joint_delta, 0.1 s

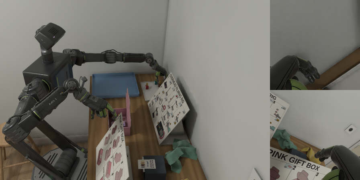R joints 104 75 -72 124 73 -82 49, 453 -298 332, 21 0 -98, 98 0 21, 96, tips 15 -12 123, 23 106 124, 6 106 125, -10 40 66, -21 39 60. L joints 69 46 -56 36 62 -52 7, 647 544 67, 0 0 -100, -94 -33 0, 36, tips 15 -21 125, 24 -72 126, 7 -72 125, -10 -40 66, -22 -39 59. Torso joints 371. Base. Camera 784 -1213 1142, -16 81 -56, 98 21 3

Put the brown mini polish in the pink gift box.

R500500500501500500500500t500500500i499500500m499500500r500500500l500500500 L489493504486502516493500t500499500i500500500m500501500r500500500l500500500 B500500500
